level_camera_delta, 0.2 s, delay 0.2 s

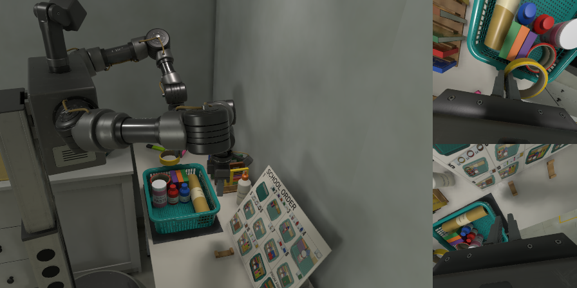R 41 717 914, 0 100 0, 6 0 -100, 13. L -132 811 1277, 0 100 0, -89 0 -45, 6. Base. Camera 1820, 2 51 86, 100 -4 0

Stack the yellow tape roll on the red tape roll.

R500500500 L479497452500566500494 B500500500
